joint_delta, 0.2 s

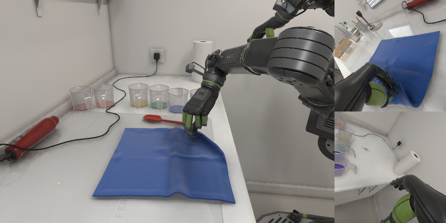R joints 144 9 -93 99 -73 87 -91, 355 62 1135, 0 0 -100, 100 0 0, 96, tips 15 -12 123, 21 106 124, 4 106 125, -13 107 122, -28 104 102. L joints 16 118 -16 127 84 -98 128, 279 499 945, -1 -1 -100, 17 -99 1, 0, tips 15 -42 122, 23 -57 125, 6 -56 125, -10 -43 56, -22 -42 51. Torso joints 308. Camera -162 945 1281, 72 -56 -40, -61 -79 0

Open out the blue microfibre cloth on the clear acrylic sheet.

R499501499502499499501500 L480508517514501499519500t501489496i499506498m500505497r500500500l500500500 T501
